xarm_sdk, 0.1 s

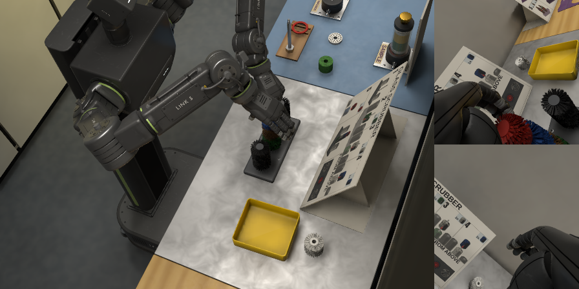R 555 -131 435, 0 0 -100, 100 0 0, 81, tips 13 -10 103, 18 89 104, 3 90 105, -11 90 102, -24 88 86. L 464 41 225, -1 1 -100, -83 56 1, 34, tips 12 -15 104, 20 -62 105, 5 -62 105, -9 -36 47, -18 -35 42. Base. Camera 889 -799 1555, -32 43 -84, 90 42 -13
right.set_servo_cartesian([554.6, -131.3, 434.6, -179.8, 0.0, 89.9])
right.set_gripper_position(850)
right.move_thumb(12.5, -10.4, 103.3)
right.move_index(17.8, 89.0, 104.3)
right.move_middle(3.3, 89.6, 105.3)
right.move_ring(-10.6, 89.9, 102.2)
right.move_little(-23.7, 87.8, 85.8)
left.set_servo_cartesian([464.0, 41.3, 224.8, 179.5, 0.2, -124.3])
left.set_gripper_position(357)
left.move_thumb(11.9, -15.4, 104.2)
left.move_index(20.1, -61.8, 105.1)
left.move_middle(5.1, -62.0, 105.4)
left.move_ring(-8.6, -36.2, 46.8)
left.move_little(-18.2, -35.1, 42.4)
base.move(0.0, 0.0, 0.0)

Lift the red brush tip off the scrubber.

right.set_servo_cartesian([553.9, -131.0, 435.1, -179.9, 0.0, 89.9])
left.set_servo_cartesian([463.7, 41.5, 225.3, 180.0, 0.3, -97.7])
left.set_gripper_position(202)
left.move_thumb(14.9, -40.8, 97.0)
left.move_index(18.3, -47.7, 101.8)
left.move_middle(5.2, -47.0, 100.8)
left.move_ring(-8.7, -36.4, 46.5)
left.move_little(-17.8, -34.7, 42.7)
base.move(0.0, 0.1, 0.0)
